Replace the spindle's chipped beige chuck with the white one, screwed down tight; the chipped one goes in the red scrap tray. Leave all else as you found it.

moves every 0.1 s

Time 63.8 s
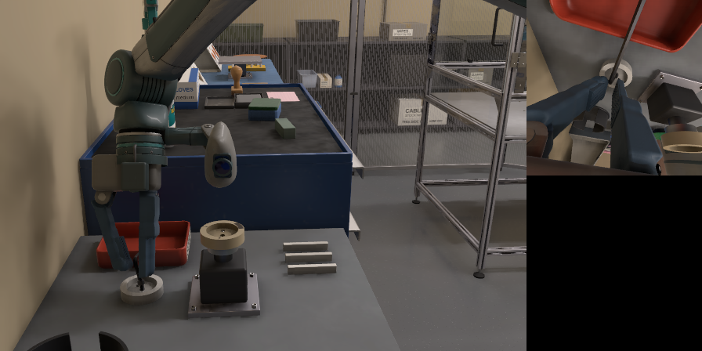C520 R457594403502592460600500504012e521484379

hold
R501498499500500500488
hold
hold
hold
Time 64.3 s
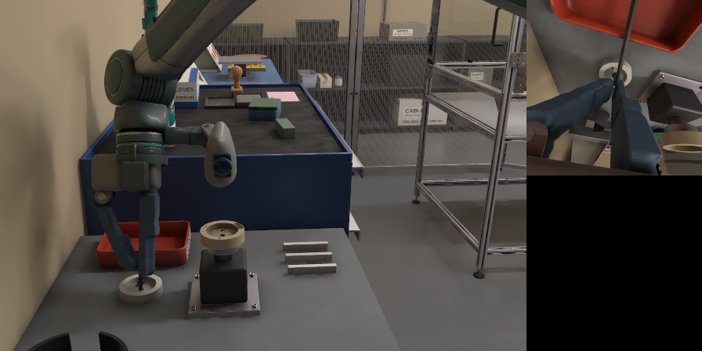C520 R457594403502591460600500504003e521484379

hold
hold
R501499497506500500500
R501500496512500501500
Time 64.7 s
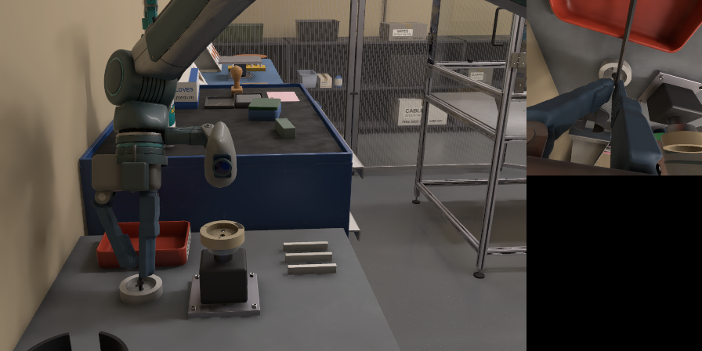C520 R457594403502593462600500504003e521483378

R501498494515500501500
R501496495513500500500
R501491498508500500500
R500487499
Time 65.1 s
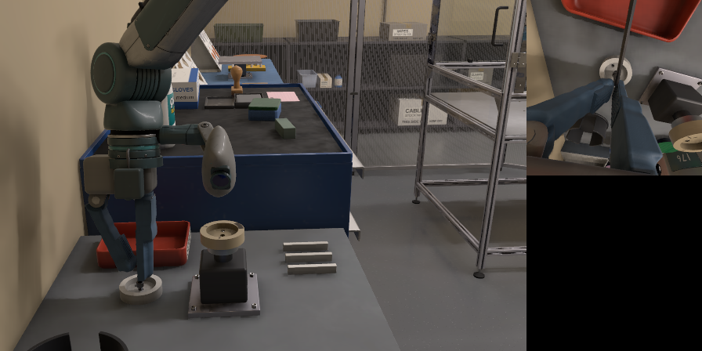C520 R457593402501598479600500503003e522474372

R501484499
R501483499
R501488499
hold
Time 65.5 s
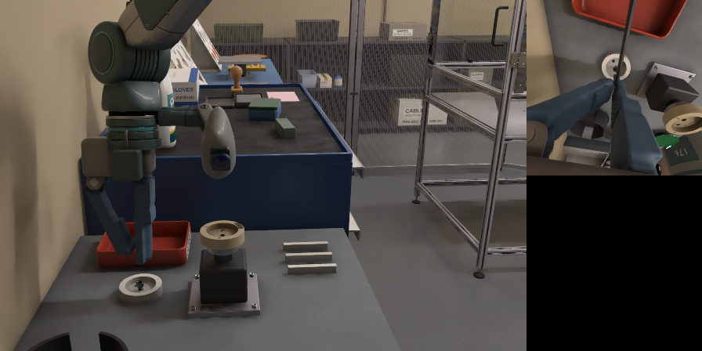C520 R458587402501598479600500503003e524471370

hold
hold
R509488499502511498500
R517477499504524496500
